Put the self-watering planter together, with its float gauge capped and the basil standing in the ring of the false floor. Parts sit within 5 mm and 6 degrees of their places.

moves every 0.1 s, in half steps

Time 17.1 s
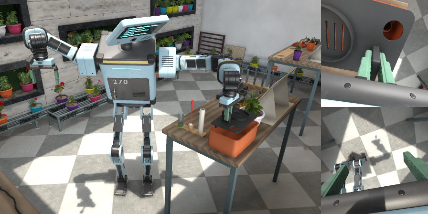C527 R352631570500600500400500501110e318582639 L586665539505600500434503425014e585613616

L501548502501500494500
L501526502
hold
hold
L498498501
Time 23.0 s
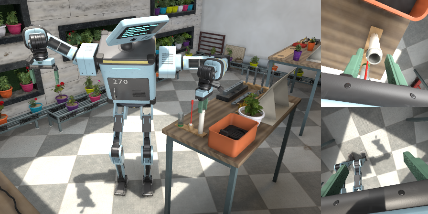C527 R352631570500600500400500501110e318582639 L559667568500600500443500418044e594620636

L500500500500500500460
L500500500500500500466
hold
L500496500
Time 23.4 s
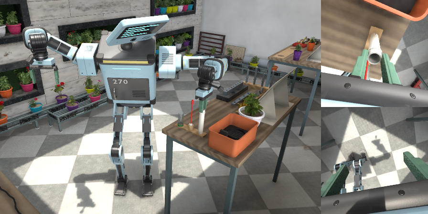C527 R352631570500600500400500501110e318582639 L559667568500600500443500418027e594620636

L500478500
L500458500
L498452501e499492496
L498456501e498498491
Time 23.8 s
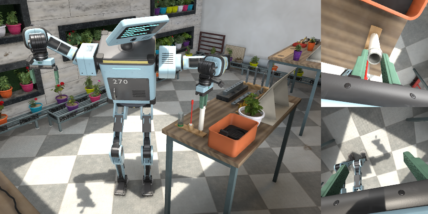C527 R352631570500600500400500501110e318582639 L559660568500600499443500418027e593618636

L500474500e498496494
hold
L500498500
hold
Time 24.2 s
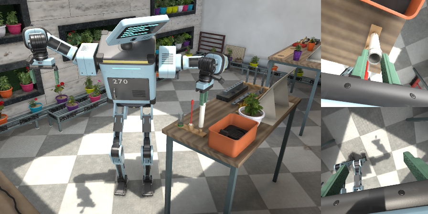C527 R352631570500600500400500501110e318582639 L559656568500600500443500418027e593618635

L500496500
L503474498
L508450494498500501500
L521432481495500504500
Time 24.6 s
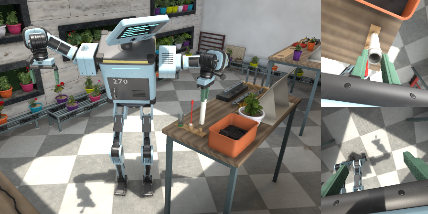C527 R352631570500600500400500501110e318582639 L560649567499600499443499418027e593616634

L536426464495500504500
L549438446495500504500
L558456432495502504500
L566476425495502504500
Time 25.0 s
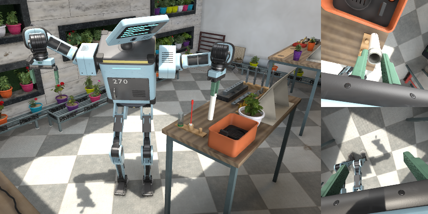C527 R352631570500600500400500501110e318582639 L571637555495600496442494419027e590610629

L570488420494500502500e476484447
L570498420
L568504424496500501500
L566510428494500502500
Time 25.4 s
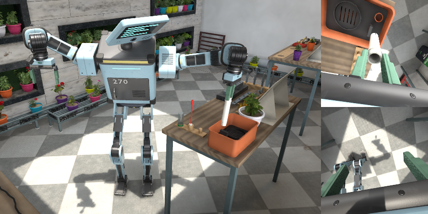C527 R352631570500600500400500501110e318582639 L586636538493599493443490419027e584606616

L561520432494500502500
L547538453492500503500
L531556481490500503500
L521566504488500504500
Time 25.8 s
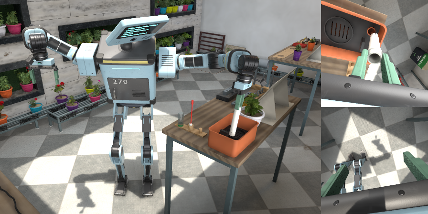C527 R351631570500600500400500501110e318582639 L594645530490599487443484420027e579607609

L514568515486500508500
L508558514487500510500
L506546511491500507500
L502526506
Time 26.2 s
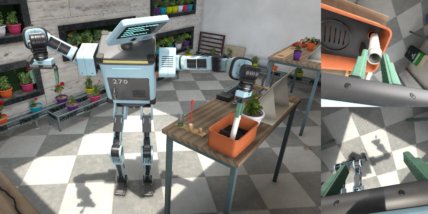C527 R352631570500600500400500501110e318582639 L596657533485597479444474421027e586614618

hold
hold
L502504499
L502508499
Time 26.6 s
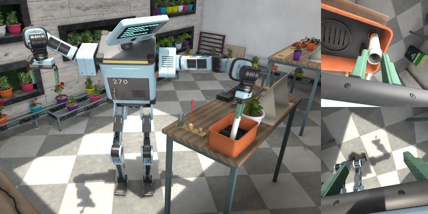C527 R352631570500600500400500501110e318582639 L596658533484597479444474421027e587615618

L503508500
L502506503
L505504506
L506502508
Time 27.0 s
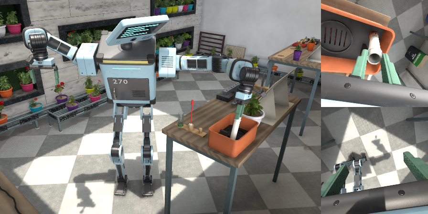C527 R352631570500600500400500501110e318582639 L597659534484597479444474421027e587616619

L502502503502500499500
L498504497508500497500
L489504486514500492500
L484506477519500485500
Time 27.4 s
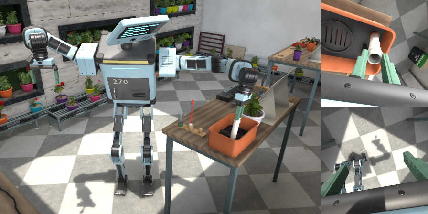C527 R352631570500600500400500501110e318582639 L596660532488598485443481420027e585615616

L481508472522500483500
L482510474520500484500
L489506483513500490500
L495502494
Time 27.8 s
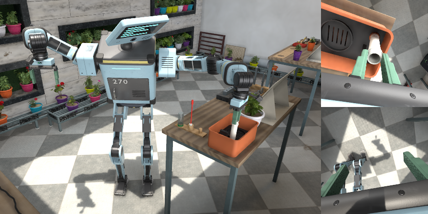C527 R351631570500600500400500501110e318582639 L593661527497600497442496419027e577612604

hold
hold
L496512495503500498500
L495526491508500497500
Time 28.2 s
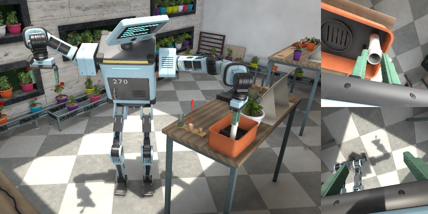C527 R352631570500600500400500501110e318582639 L592663527498600499442498419027e576613603

L497530492506500495500
L498526497
L500520500
L501514502500500500515
